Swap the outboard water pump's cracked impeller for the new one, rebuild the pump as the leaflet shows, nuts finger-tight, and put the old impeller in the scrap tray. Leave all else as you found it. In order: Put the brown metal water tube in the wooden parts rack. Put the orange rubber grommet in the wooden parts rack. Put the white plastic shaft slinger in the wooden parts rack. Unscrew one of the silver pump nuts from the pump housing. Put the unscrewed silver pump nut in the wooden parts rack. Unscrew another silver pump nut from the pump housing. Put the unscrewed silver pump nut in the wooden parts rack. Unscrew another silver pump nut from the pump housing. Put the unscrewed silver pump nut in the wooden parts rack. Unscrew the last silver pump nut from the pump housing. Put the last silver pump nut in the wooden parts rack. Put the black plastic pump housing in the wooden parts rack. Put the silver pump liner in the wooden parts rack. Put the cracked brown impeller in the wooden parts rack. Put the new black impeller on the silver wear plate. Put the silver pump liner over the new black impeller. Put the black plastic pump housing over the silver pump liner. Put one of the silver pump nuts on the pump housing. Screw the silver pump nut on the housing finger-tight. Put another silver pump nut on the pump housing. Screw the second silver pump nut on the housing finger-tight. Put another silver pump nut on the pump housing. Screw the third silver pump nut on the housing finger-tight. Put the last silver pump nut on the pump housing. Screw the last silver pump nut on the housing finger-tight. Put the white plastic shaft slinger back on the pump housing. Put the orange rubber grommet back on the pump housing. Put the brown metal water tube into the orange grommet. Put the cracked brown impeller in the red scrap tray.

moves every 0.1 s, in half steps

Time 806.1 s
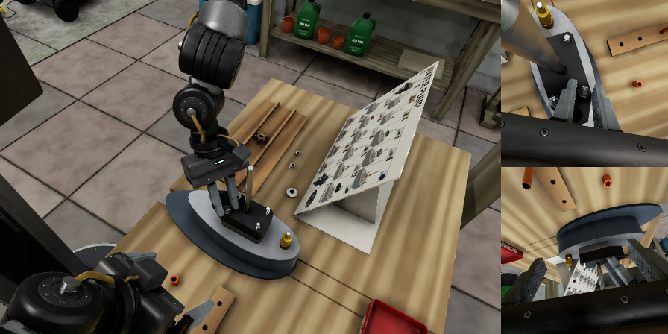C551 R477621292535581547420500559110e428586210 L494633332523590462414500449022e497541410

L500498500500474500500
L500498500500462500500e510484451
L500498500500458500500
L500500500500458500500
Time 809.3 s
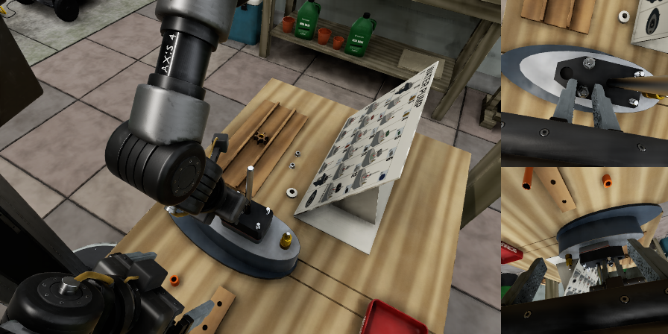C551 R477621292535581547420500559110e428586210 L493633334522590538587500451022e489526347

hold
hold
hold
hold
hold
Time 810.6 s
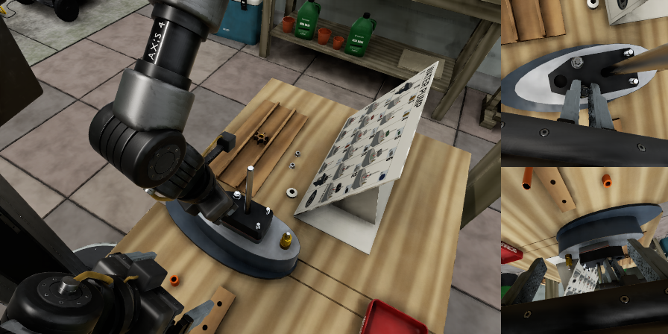C551 R477621292535581547420500559110e428586210 L494633333536590525558500418012e489523348

L502504498500542500500e507502517
L502504498500542500500e517516531
L502504498500542502500
L502504498500544502500
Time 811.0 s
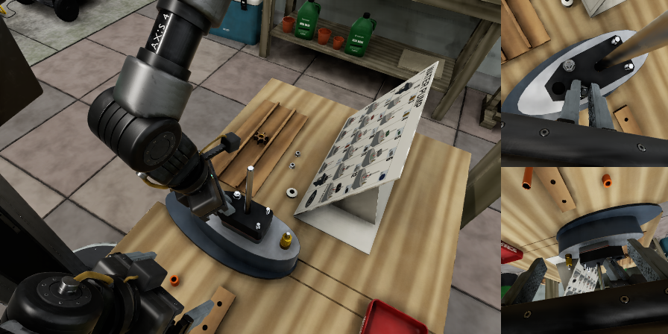C551 R477621292535581547420500559110e428586210 L494633333542590513531500405012e492524353

L502504498500542500500
L500504498500542500500e518518543
L500504498500534500500e519526545
hold
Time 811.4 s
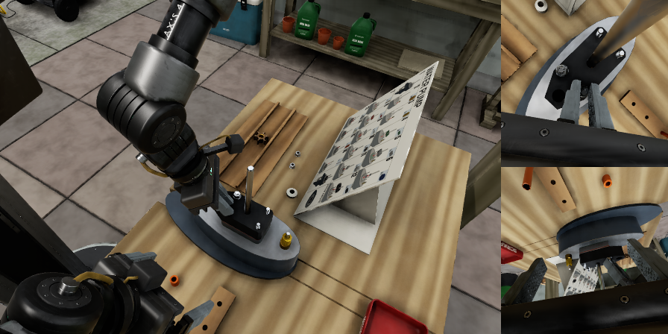C551 R477621292535581547420500559110e427586210 L494633333544590501503500400012e495527360

hold
hold
hold
L500504500500516500500
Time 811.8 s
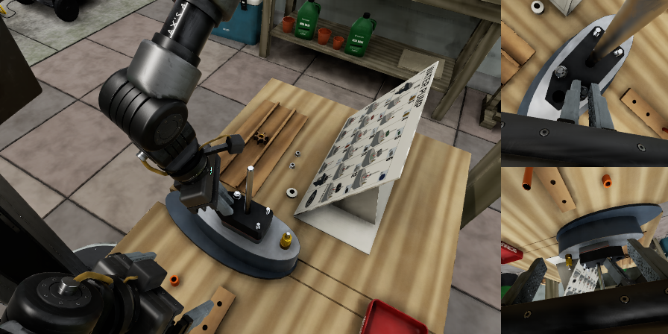C551 R477621292535581547420500559110e427586210 L494633333544590500501500400012e495527362

L500504498500534500500
L500504498500542502500e515518561
L500504498500542502500e518534580
L500504498500542500500
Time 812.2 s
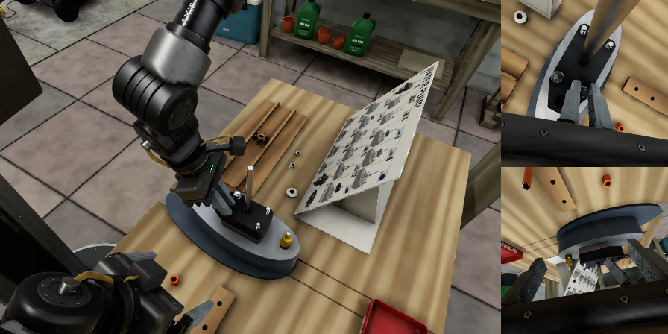C551 R477621292535581547420500559110e428586210 L494633332543590489475500403012e498530372

L500504500500542500500
L500504500500544500500
L500504500502544500500
L500504500502542502500
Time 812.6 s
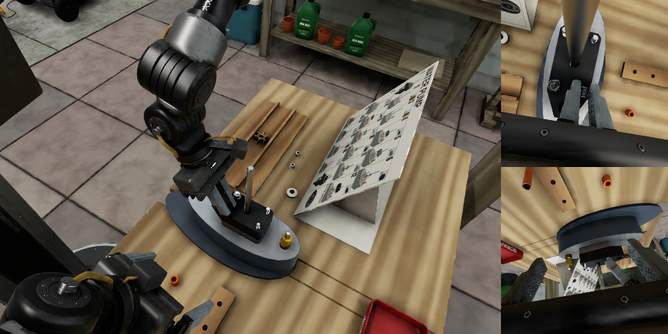C551 R477621292535581547420500559110e428586210 L494633332538590477448500415012e500534388

L498504500500542502500
L498504500500542500500
L498504500500542500500
L498504500502542500500
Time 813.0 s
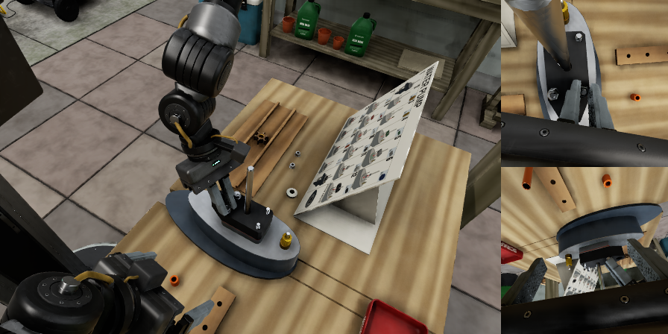C551 R477621292535581547420500559110e428586210 L494633332530590467425500434012e499538403

L498504500500540500500
L498504500500528500500
hold
hold
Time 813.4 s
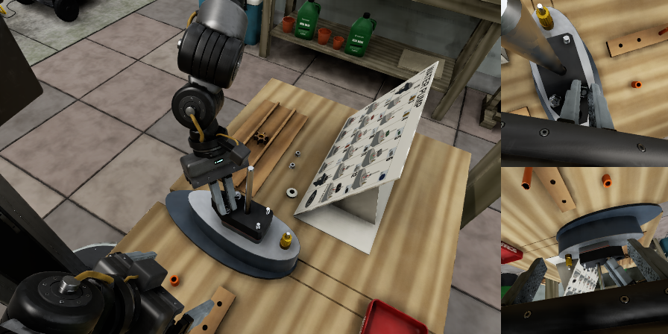C551 R477621292535581547420500559110e428586210 L494633332523589462414500449012e497541410

hold
L500504502502500502514
L500504502502500502510
hold
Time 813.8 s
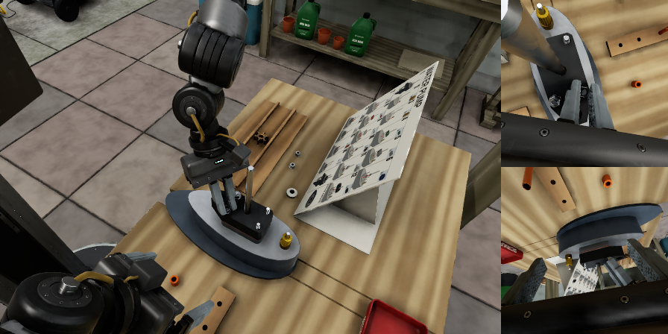C551 R477621292535581547420500559110e428586210 L494633332522590462414500449013e497540410

hold
hold
hold
L498500500500490500500
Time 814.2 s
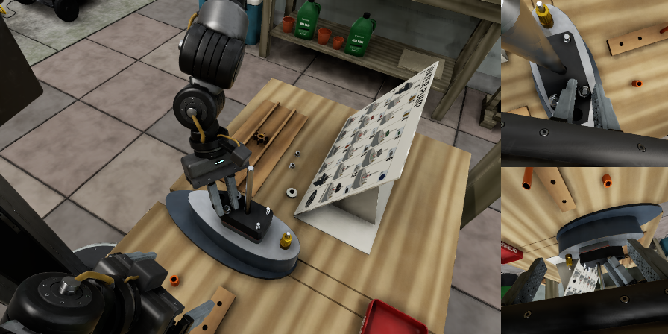C551 R477621292535581547420500559110e428586210 L494633332522590462414500449022e497541410

L500500500500476500500
L502500500500464500500e509484453
L502498500500458500500
L502498502500456500500
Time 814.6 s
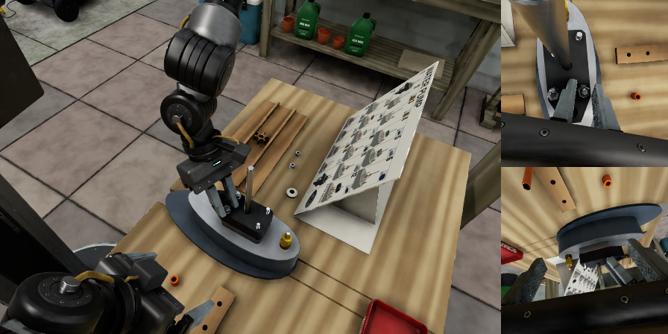C551 R477621292535581547420500559110e428587210 L494633332531590469430499429022e499538402

L502498502500458500500
L501500504502458500500
L502500502502458498500
L502500500500456498500
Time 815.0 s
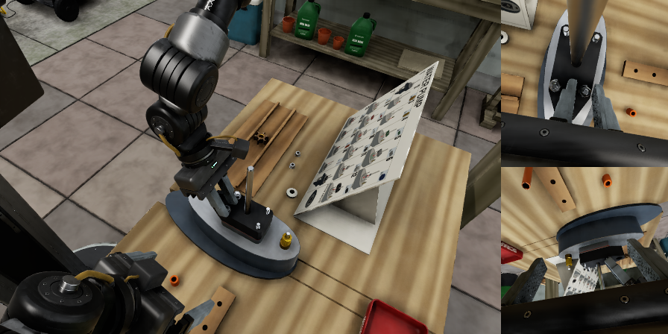C551 R477621292535581547420500559110e428586210 L494633333539590479453500412022e500535388

L500500500500456500500
L500500500500456500500
L500500502502458500500
L500500502502458500500e488486431
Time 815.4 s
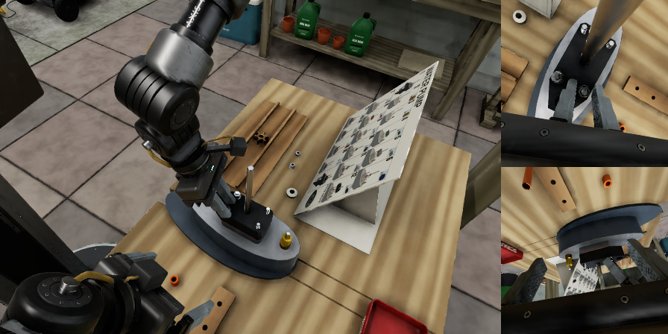C551 R477621292535581547420500559110e428586210 L494633333543590492482500402022e498532373

L502500502500458500500
L500500500500458500500
L500500502500456500500e486490447
L498500502500456500500e481476440
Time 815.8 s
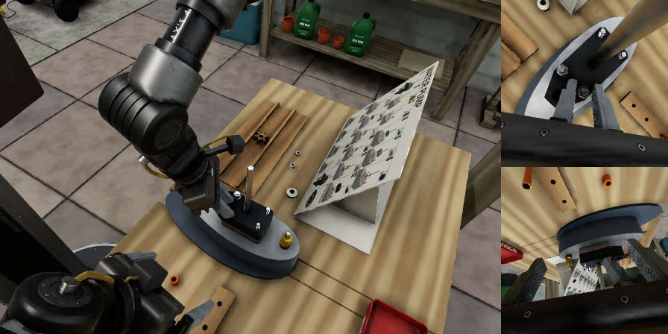C551 R477621292535581547420500559110e428586210 L494633333543590505512500401022e496530362

L498500502500458500500
L498500500502458500500
L498500502500458500500
L500500502500458500500e491500476
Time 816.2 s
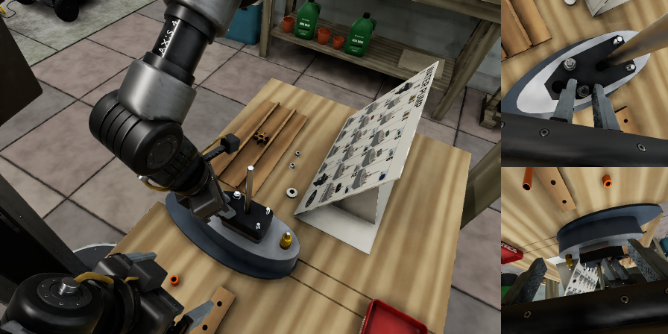C551 R477621292535581547420500559110e428586210 L494633333540590518541500409022e493529354

L499500504500458500500
L500500502500458500500e486484472
L498500502500458500500
L500498502500458500500
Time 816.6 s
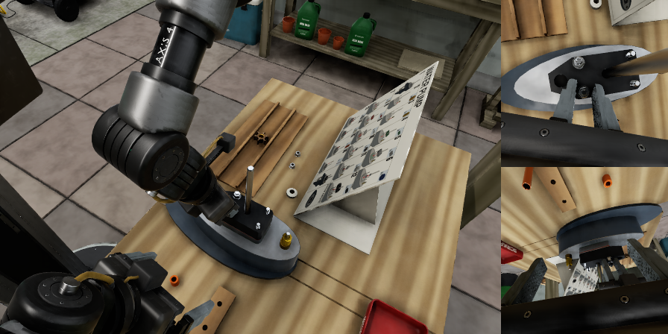C551 R477621292535581547420500559110e428586210 L494633334533590529566500425022e491527350

L498500502500458500500e497504493
L500500502500458500500
L500500502500458500500
L498498500500468500500
